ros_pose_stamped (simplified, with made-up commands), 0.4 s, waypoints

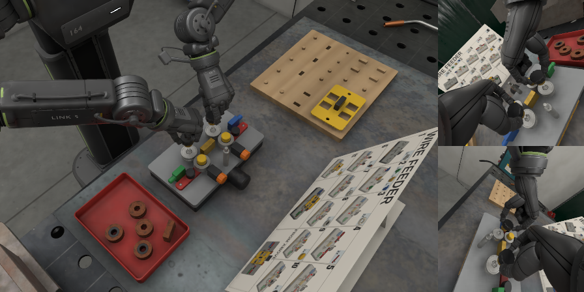R 513 -51 129, 0 0 -100, 35 94 0, 15, tips 13 20 104, 12 58 105, 5 38 53, -8 35 47, -18 35 43. L 507 32 130, 0 -1 -100, -96 27 0, 15, tips 14 -21 104, 14 -58 105, 6 -38 52, -8 -35 47, -18 -35 43. Base. Camera 905 -339 778, -41 40 -82, 70 71 0
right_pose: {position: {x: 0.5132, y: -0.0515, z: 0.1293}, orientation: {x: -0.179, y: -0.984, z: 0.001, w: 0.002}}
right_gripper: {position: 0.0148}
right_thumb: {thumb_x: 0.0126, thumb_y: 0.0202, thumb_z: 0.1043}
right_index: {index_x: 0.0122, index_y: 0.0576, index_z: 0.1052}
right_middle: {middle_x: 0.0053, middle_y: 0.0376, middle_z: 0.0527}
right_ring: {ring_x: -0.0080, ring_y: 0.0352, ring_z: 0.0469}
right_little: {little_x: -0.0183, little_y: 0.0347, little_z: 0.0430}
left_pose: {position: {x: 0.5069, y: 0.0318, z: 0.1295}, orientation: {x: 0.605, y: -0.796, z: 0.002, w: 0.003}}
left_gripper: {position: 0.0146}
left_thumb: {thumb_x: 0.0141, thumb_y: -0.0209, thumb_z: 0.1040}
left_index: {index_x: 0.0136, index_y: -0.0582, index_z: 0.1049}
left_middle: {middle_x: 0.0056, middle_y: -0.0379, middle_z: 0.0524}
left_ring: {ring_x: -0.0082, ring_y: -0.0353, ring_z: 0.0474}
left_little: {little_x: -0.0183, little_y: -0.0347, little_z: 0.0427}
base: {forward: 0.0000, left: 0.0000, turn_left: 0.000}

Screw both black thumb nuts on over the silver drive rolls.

right_pose: {position: {x: 0.5131, y: -0.0519, z: 0.1252}, orientation: {x: -0.179, y: -0.984, z: 0.000, w: 0.002}}
right_gripper: {position: 0.0000}
right_thumb: {thumb_x: 0.0146, thumb_y: 0.0410, thumb_z: 0.0982}
right_index: {index_x: 0.0155, index_y: 0.0385, index_z: 0.0988}
right_middle: {middle_x: 0.0053, middle_y: 0.0376, middle_z: 0.0526}
right_ring: {ring_x: -0.0081, ring_y: 0.0344, ring_z: 0.0474}
right_little: {little_x: -0.0180, little_y: 0.0348, little_z: 0.0430}
left_pose: {position: {x: 0.5067, y: 0.0324, z: 0.1247}, orientation: {x: 0.605, y: -0.796, z: 0.003, w: 0.003}}
left_gripper: {position: 0.0000}
left_thumb: {thumb_x: 0.0164, thumb_y: -0.0411, thumb_z: 0.0972}
left_index: {index_x: 0.0158, index_y: -0.0391, index_z: 0.0985}
left_middle: {middle_x: 0.0056, middle_y: -0.0380, middle_z: 0.0523}
left_ring: {ring_x: -0.0082, ring_y: -0.0363, ring_z: 0.0465}
left_little: {little_x: -0.0179, little_y: -0.0342, little_z: 0.0430}
base: {forward: -0.0001, left: 0.0002, turn_left: 0.000}
